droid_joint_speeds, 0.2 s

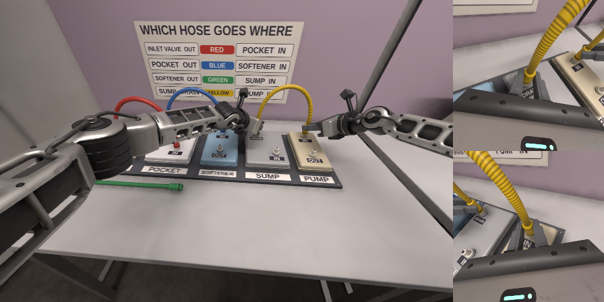R joints 82 55 -93 73 -64 24 -32, 662 -298 942, 74 43 -52, 51 -86 0, 19. L joints 83 0 -96 49 -109 24 20, 678 -113 937, 64 -56 -53, -66 -75 0, 20. Torso joints 380. Base. Head 0 39. Camera 124 0 1264, 78 0 -63, 0 -100 0

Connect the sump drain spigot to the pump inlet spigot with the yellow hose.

[0.00, 0.01, -0.01, 0.02, -0.01, -0.02, 0.01, 1.00, 0.00, 0.00, 0.00, 0.01, -0.01, 0.00, 0.01, 1.00, 0.000, 0.000, 0.000, 0.00, 0.00, 0.00]
